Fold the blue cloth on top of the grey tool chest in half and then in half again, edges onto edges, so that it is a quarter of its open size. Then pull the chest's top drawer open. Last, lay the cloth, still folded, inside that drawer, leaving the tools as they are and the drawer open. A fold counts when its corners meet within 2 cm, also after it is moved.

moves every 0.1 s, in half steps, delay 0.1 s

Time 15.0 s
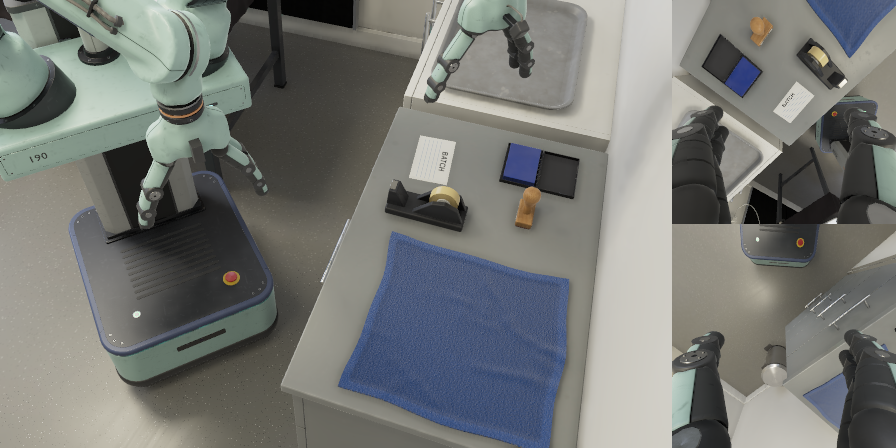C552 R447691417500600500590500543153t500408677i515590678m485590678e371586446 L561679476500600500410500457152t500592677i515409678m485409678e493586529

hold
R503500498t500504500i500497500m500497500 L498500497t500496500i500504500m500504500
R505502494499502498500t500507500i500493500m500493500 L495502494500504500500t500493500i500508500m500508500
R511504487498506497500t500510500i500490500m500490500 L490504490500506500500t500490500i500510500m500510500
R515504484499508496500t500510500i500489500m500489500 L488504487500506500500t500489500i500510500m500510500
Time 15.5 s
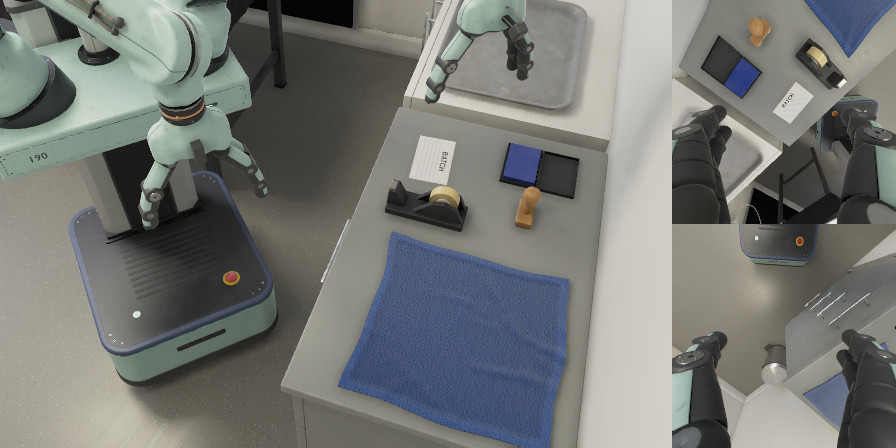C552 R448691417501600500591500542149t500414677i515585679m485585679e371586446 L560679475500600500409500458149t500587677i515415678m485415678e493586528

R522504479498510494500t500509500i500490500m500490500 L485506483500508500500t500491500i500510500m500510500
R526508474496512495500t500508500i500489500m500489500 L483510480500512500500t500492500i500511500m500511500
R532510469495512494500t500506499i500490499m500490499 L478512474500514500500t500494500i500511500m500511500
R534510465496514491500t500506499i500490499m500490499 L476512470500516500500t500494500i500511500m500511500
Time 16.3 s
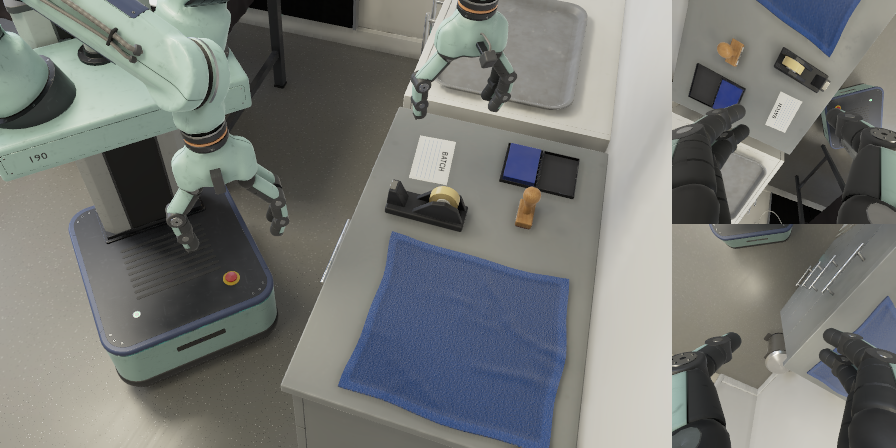C552 R461694404510599494597492524105t500432677i515559678m485559678e378592442 L551684464500600500403500477104t500568677i515441678m485441678e492586525

R536510461496516491500t500509500i500488500m500488500 L470514465500520500500t500491500i500512500m500512500
R536510461496516491500t500509500i500488500m500488500 L470514465500520500500t500491500i500512500m500512500
R537510463496516491500t500509500i500488500m500488500 L470514465500518500500t500491500i500512500m500512500
R537510466493516490500t500509500i500488500m500488500 L473514466500518500500t500491500i500512500m500512500
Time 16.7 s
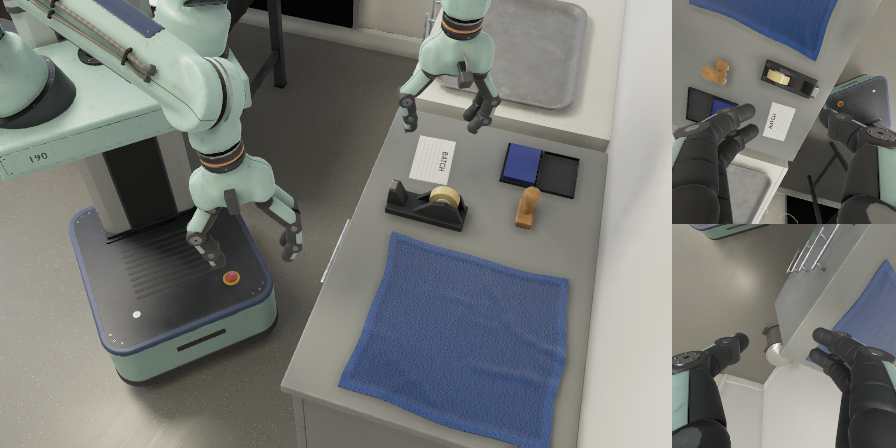C552 R469697396515598490598487512080t500443677i515545678m485545678e384597440 L544687457500600500400500492080t500557677i515455678m485455678e492586522

R536510464493516490500t500509500i500488500m500488500 L473514466498518501500t500491500i500512500m500512500
R537510463496516491500t500510500i500488500m500488500 L471514467498518501500t500490500i500512500m500512500
R539510462496516491500t500511500i500488500m500488500 L471516467500518500500t500490500i500512500m500512500
R537512463496516491500t500511500i500494500m500494500 L473516466500518500500t500489500i500506500m500506500
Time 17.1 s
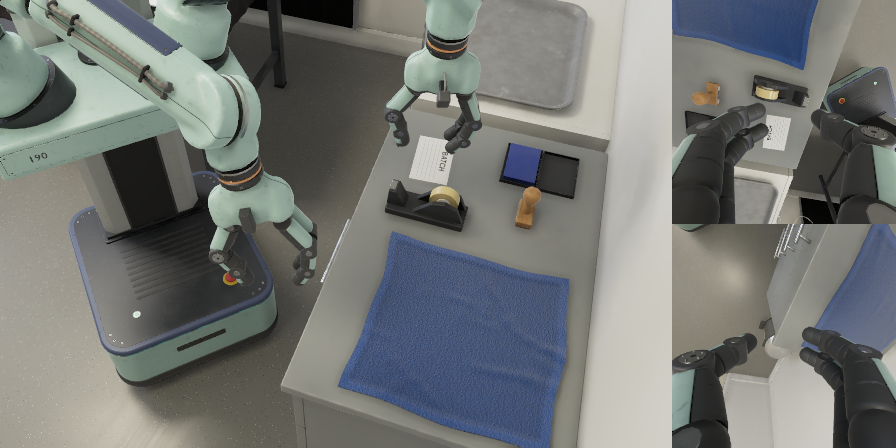C552 R477699387519597485598481501055t500454677i515531678m485531678e389603439 L538690449500600500400500505055t500546677i515469678m485469678e492587518

R537510466496516491500t500512500i500495500m500495500 L474518467500518500500t500488500i500506500m500506500
R536508464495516489500t500512500i500496500m500496500 L473522470500516500500t500488500i500504500m500504500
R536512464493516490500t500512500 L476530473500514500500t500488500
R537514463494516492500t500503499i500496499m500496499 L481534477500512500500t500495499i500504499m500504499
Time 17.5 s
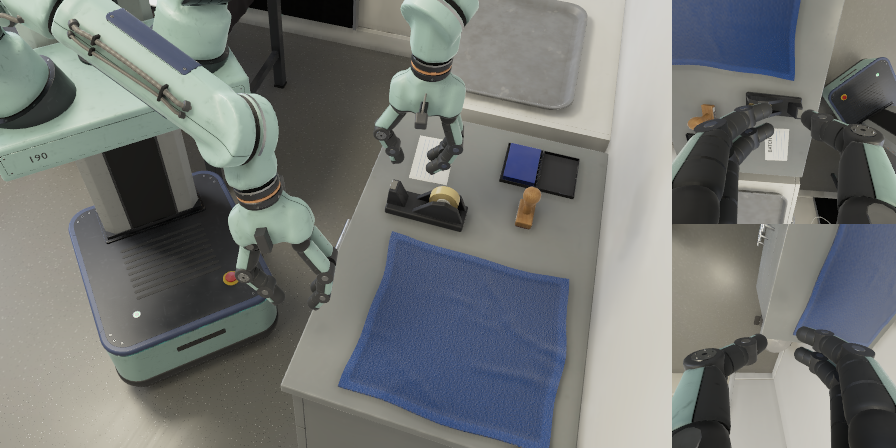C552 R485701380523595479596474490034t500468677i515525678m485525678e395609438 L533695442500600500402500518034t500532677i515476678m485476678e493589514

R539516465496514491500t500513496i500488497m500488497 L485538479500510500500t500486495i500511496m500511496
R535522467496514491500t500502500i500499500m500499500 L484542482498510501500t500497500i500500499m500500499
R533526467496514491500t500504500i500498500m500498500 L484542482498510501500t500494498i500503499m500503499
R532528469495514494500t500498502i500506502m500506502 L487540485500508500500t500503502i500494502m500494502
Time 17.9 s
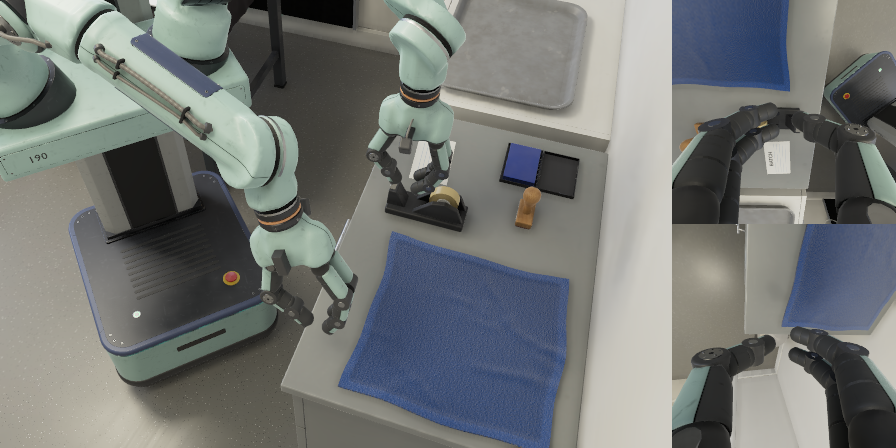C552 R493706372526593474593468480019t500477675i515518677m485518677e401618436 L529703438500600500403500525018t500522675i515481676m485481676e494592509

R529530472495512494500i500504501m500504501 L488536487499508498500
R527530476495512494500 L488532487499508498500
R522524479497510492500 L490524490500506500500
R520520483498508494500 L493520490500504500500
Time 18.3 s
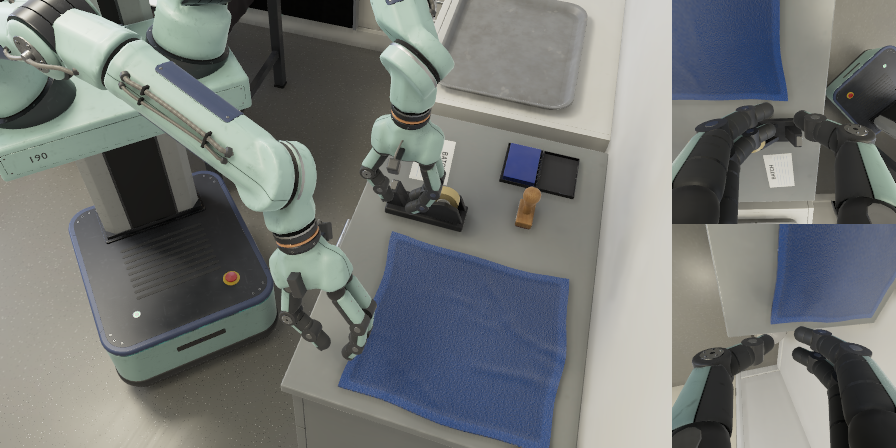C552 R499712366527591469589464472025t500475676i515523678m485523678e407629436 L526711435500600500405500531025t500524676i515477678m485477678e495595505

R514514485498506497500 L495516494
R510508490498504497500 L495512496500502500500
R505504494 L497506500
L499502498
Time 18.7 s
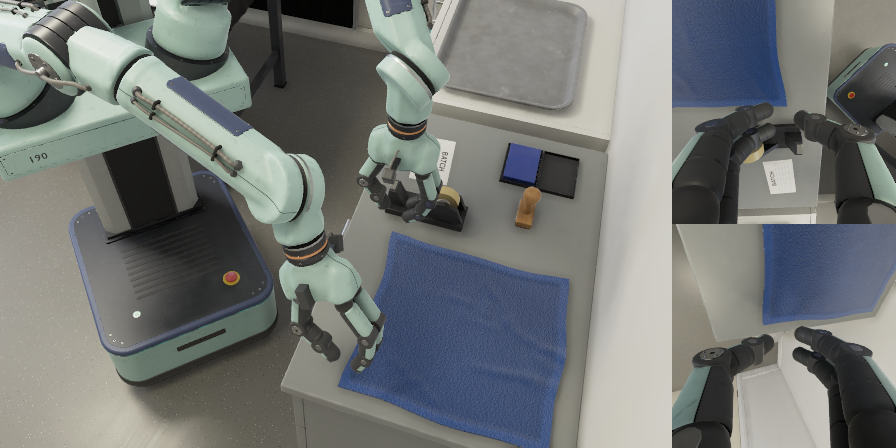C552 R502714363528590467587461469025t500475677i515523678m485523678e410635435 L526714434500600500406500533025t500524676i515477678m485477678e496597503

hold
hold
R501502502 L500502500
R505512504 L504512495
R511526505499500498500 L509528489
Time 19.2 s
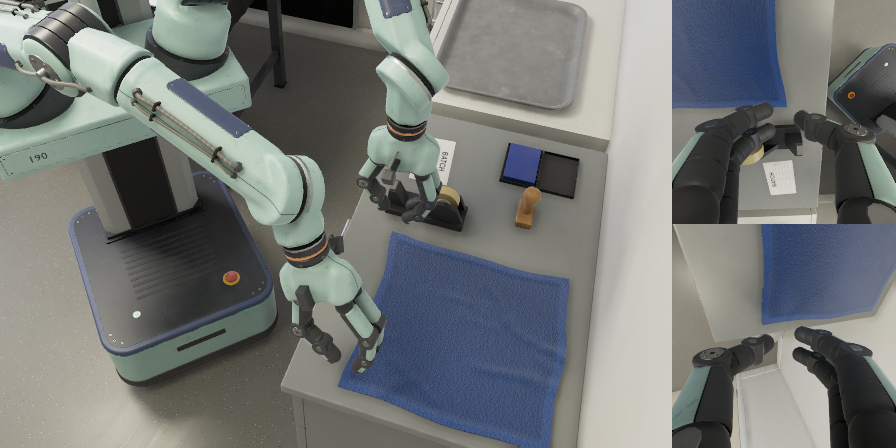C552 R502715363529590466587461470025t500475677i515523678m485523678e410635435 L526715434500600500406500533025t500524676i515477678m485477678e496597502

R516542505 L516548481e522536476
R519552506498500497500 L521560478
R515552504 L517560483
R510544503 L511552487
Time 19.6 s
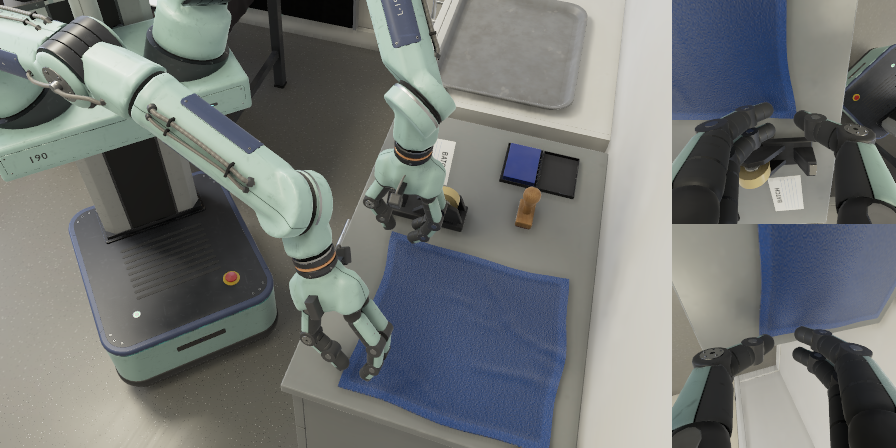C552 R506724364530589465586459470025t500475677i515523678m485523678e412641435 L529725430500600501406500533025t500524676i515477678m485477678e500604497

R503532500 L504538495
R502522499 L502524499
R500510500 L500510500
R498506501502500499500
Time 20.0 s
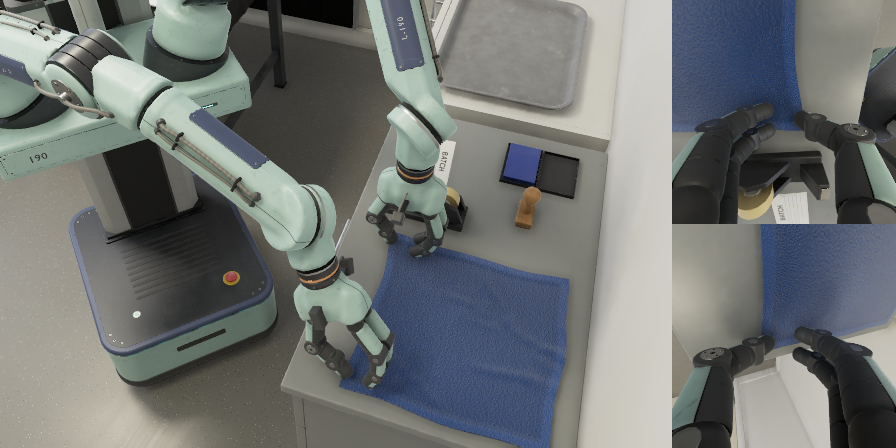C552 R507730364530589465586459470024t500477676i515523678m485523678e413646435 L530732429500600500406500533025t500525676i515477678m485477678e502609494

R500504500t500498501 L500506500
R500504500
Rt500497501
R497506502501500502500 L494504502
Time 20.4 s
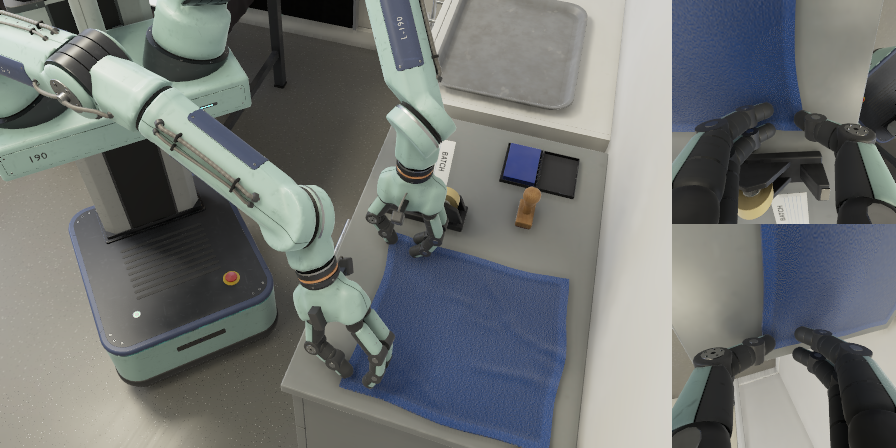C552 R507730364531589466586459470023t500477676i515523678m485523678e413646435 L530732429500600500406500533025t500525676i515477678m485477678e502609494

R491506504502500506500t500496501 L488506504
R480506510503500510500 L477506509
R471508514503500515500t500495502 L466504515t500501501i500500501m500500501
R463508517507500520500t500494502 L457504519
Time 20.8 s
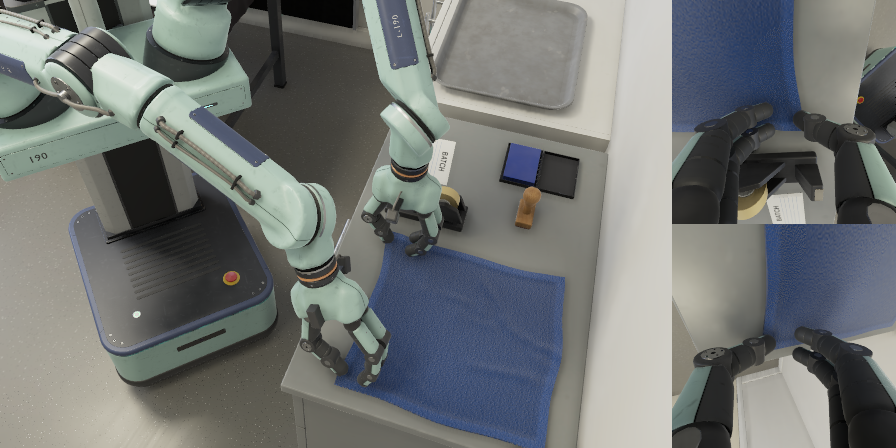C552 R504730366526590467588463470023t500478676i515523678m485523678e413645435 L527732430501600500406501533024t500523676i515477678m485477678e501608494

R459508518508500524500 L451506521t500502501
R457510519508500524500t500494502 L449506522
R457510519508502524500t500493502 L452506522
R461510518507502520500 L458506521i500501500
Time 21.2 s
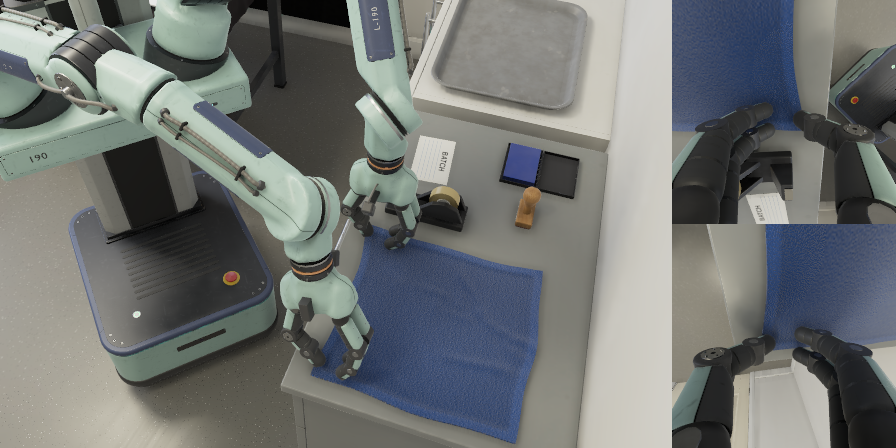C552 R495731370512595471593479469024t500477676i515523678m485523678e414645437 L518732434501600500406501533025t500524676i515476679m485476679e498603496

R469510515505500516500 L465506516m500501500
R475510510505500514500t500493502 L474506512t500503501
R485510506 L483506507
Rt500494502
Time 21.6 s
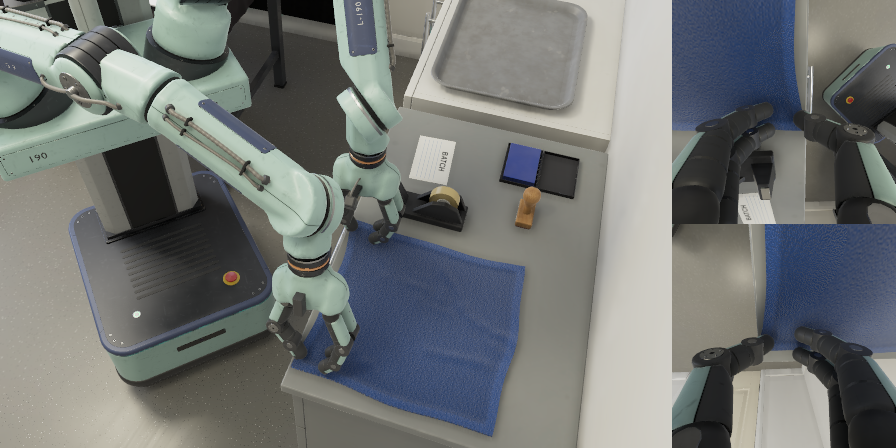C552 R490732372502597474594490468025t500476676i515523678m485523678e415646438 L512732436501600500406501533025t500524677i515477678m485477678e495600497

R494508502501500502500 L495506504
hold
Li500501499m500501499
Rt500498501i500498500m500498500 Lt500499500i500503499m500503499
Rt500504501i500495500m500495500 Lt500495500i500506500m500505500
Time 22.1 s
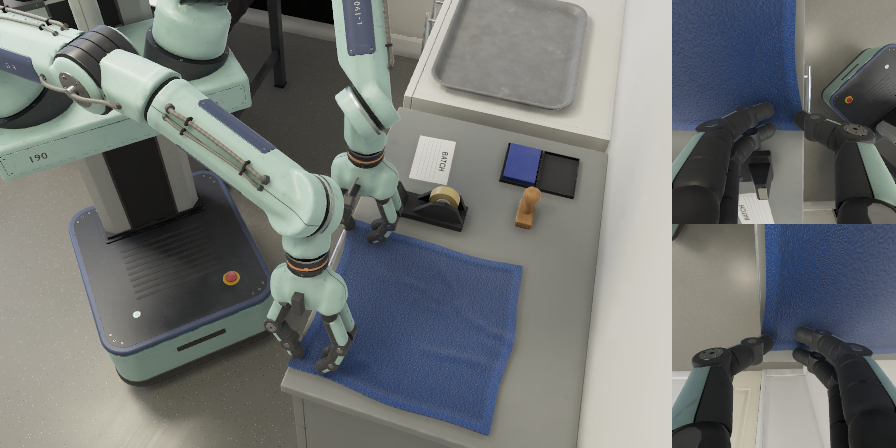C552 R489732372501597474594490468026t500475676i515523678m485523678e415646438 L511732437500600500406500533024t500524677i515478678m485478678e495599497

Rt500505500 Li500504500
R500508500t500505500i500495500m500495500 Lt500495500i500504500m500504500
Rt500505500i500495500m500495500 Lt500495500i500505500m500505500
Rt500505500i500495500m500495500 Lt500495500m500505500
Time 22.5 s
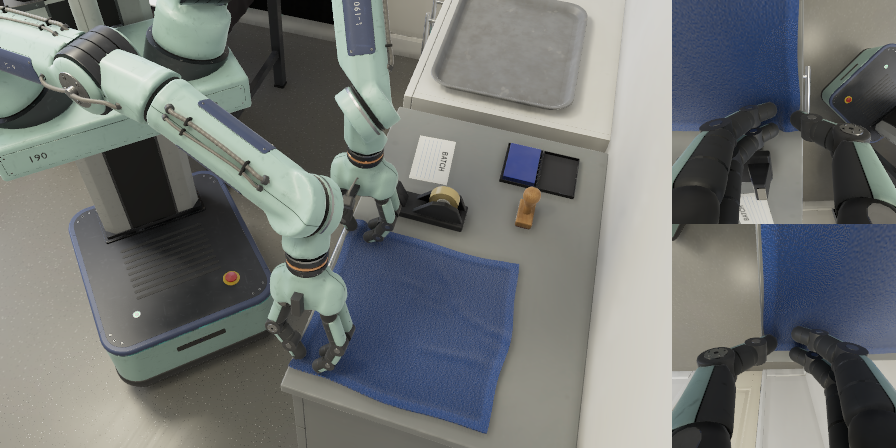C552 R489732372501597474594491468016t500480676i515518678m485518678e415646438 L511732437500600500406500533015t500519676i515482678m485482678e495600497

Rt500504500i500495500m500495500 Lt500496500i500504500
Rt500505500i500495500m500495500 Lt500496500i500505500m500504500
Rt500504500i500495500m500495500 Lt500496500m500504500
R498508501t500504500i500495500m500495500 Lt500496500i500504500m500504500
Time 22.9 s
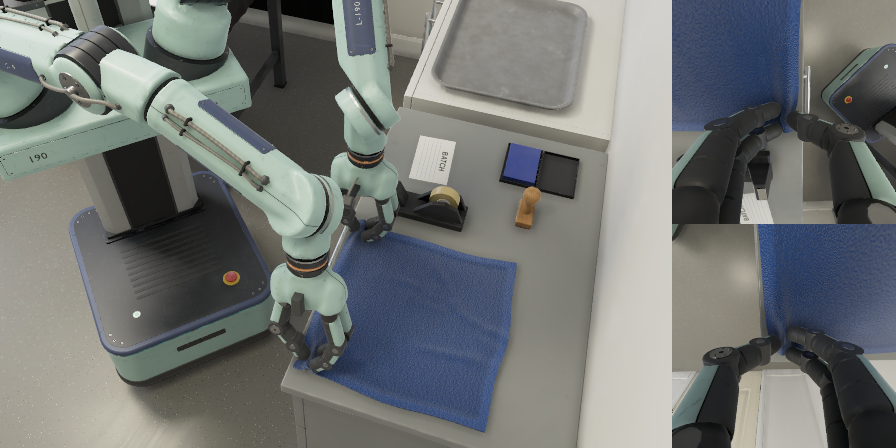C552 R489732372501597474594490468005t500486676i515514678m485512678e415646438 L511732437500600500406500533005t500514676i515487678m485487678e495600497

Rt500504500i500495500m500494500 Lt500495500i500505500m500504500
Rt500504500i500495500m500494500 Lt500495500i500505500m500504500
Rt500504500i500500501m500494499 Lt500500499i500505500m500505500
Rt500505500i500501500 Lt500501500i500506500m500505500
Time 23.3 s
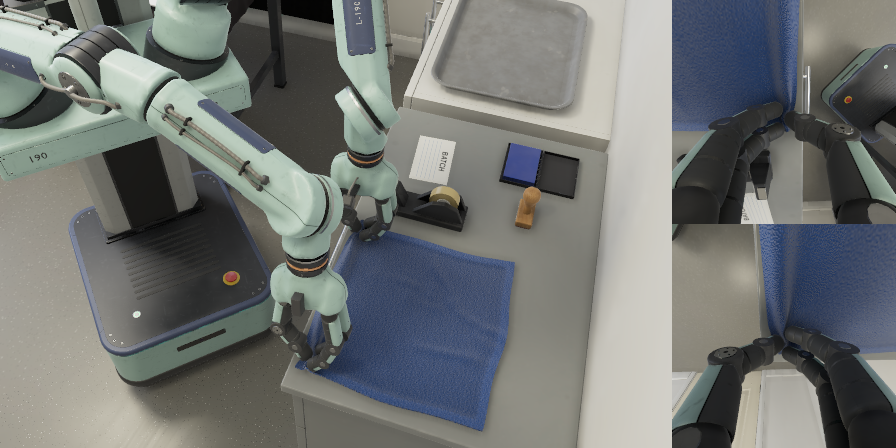C552 R489731372502597474594490468000t500489677i515511678m485508679e415646438 L511732437500600500406500533000t500512677i515490679m485490678e495599497

Rt500507497i500495498m500493497 Li500506499m500506499
Rt500518491i500485494m500484493 Li500507500m500506500
Rt500528483i500476489m500475487 Lt500487495i500510496m500509496
Rt500531481i500474488m500472485 Lt500475488i500518491m500518491
R497506500i500475488 L498506501t500465480i500525485m500525485
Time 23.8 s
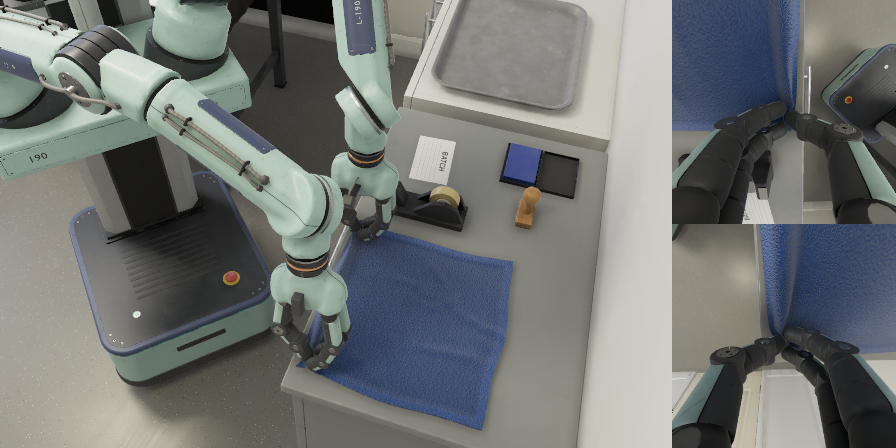C552 R489732372501597474594490468000t500491677i515509678m485507679e415646438 L511732437500600500405500533000t500514677i515495679m485494679e495599497

R497494500 L498492501i500524486m500525486
R496480501 L500476503
R496456501 L500454503t500468481
R494438502499500498500 L497438502
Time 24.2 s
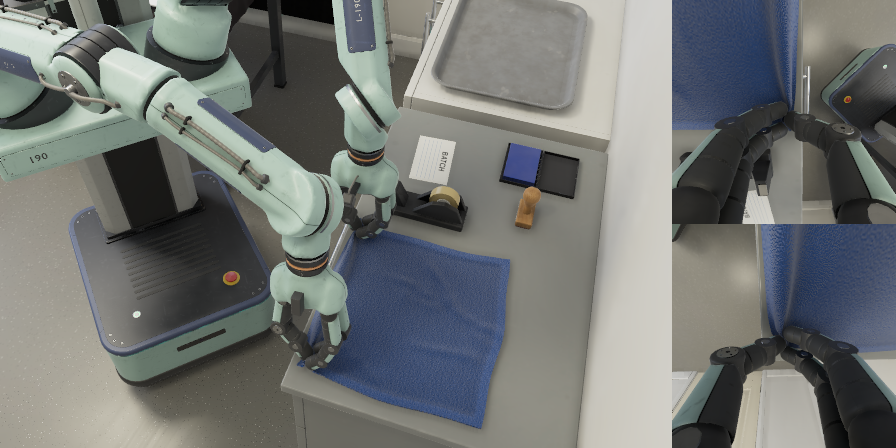C552 R489730372501597475594491468000t500491676i515509677m485506679e415645438 L511730437500600500406500533000t500512677i515496678m485494678e495598498

R494436502 L496432501
R494442502 L494438502
R494456502 L494452502
R496468501 L497466502
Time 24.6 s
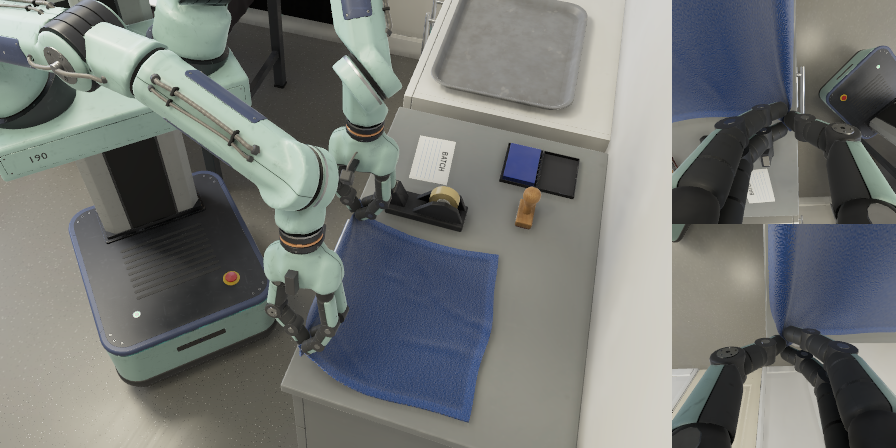C552 R488717373502597474594489468000t500491676i515509677m485506679e413636439 L510716437500600500406500533000t500512677i515496678m485494678e491592504

R497484500 L498482501
hold
hold
hold
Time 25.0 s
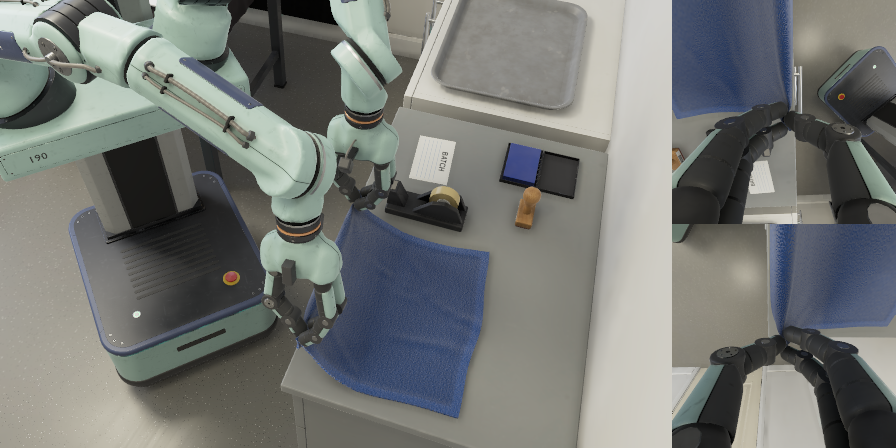C552 R487713373502597474594490468000t500491676i515509677m485506679e412634440 L509712437500600500405500533000t500512677i515496678m485494678e490590506

hold
R497482500499500498500 L498484501
R494458502 L496462501
R491426504499500498500 L490434503
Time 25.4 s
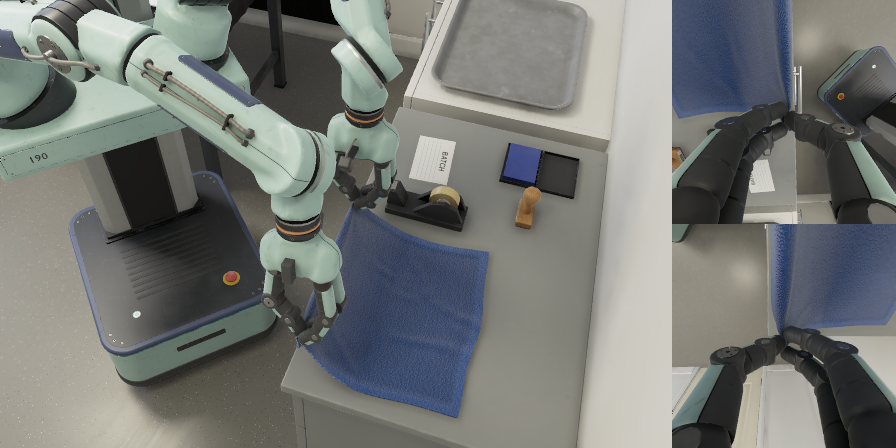C552 R487711373502596474594489468000t500491676i515509677m485506679e412632440 L509710437500600500406500533000t500512677i515496678m485494678e489590507

R486408505500500497500 L488414504
R485396503499500496500 L486404505
R484394505498500497500 L485400506
R482396506498502497500 L483402507
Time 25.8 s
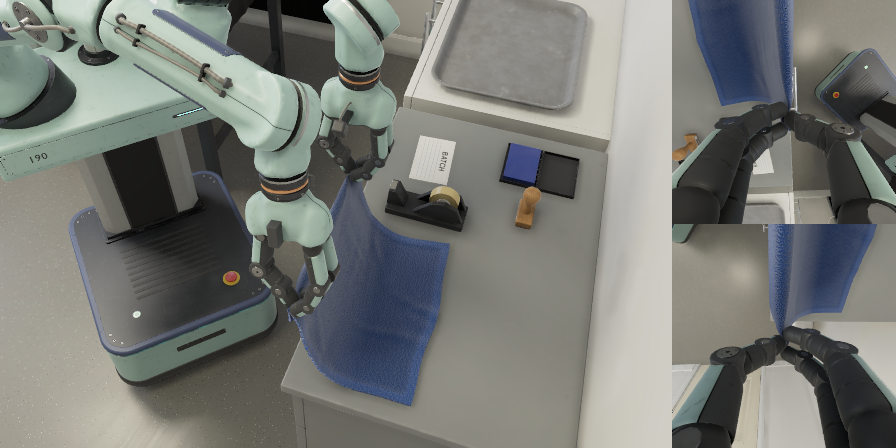C552 R484691374505596473594486468000t500491676i515509677m485506679e408622442 L507691438500600500406500533000t500512677i515496678m485494678e485584514

R479400505 L480402507
R476402508500500497500 L479404508
R474404509 L476404508
R467408512499500498500 L467410512
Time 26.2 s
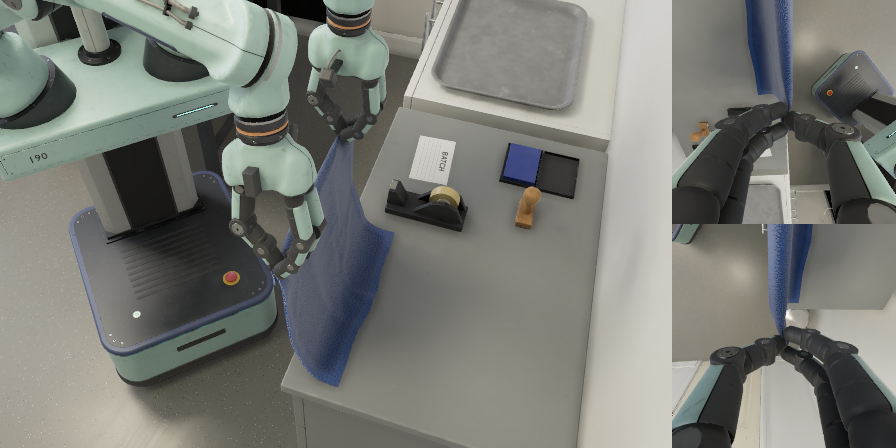C552 R480669376507596472593484468000t500491676i515509678m485506679e402612444 L502670440500600500406500533000t500512677i515496678m485494678e479579522

R459424512499500498500 L461424514
R458470513499500498500 L459470515
R462520513 L462518513
R480554507500500497500 L482554506
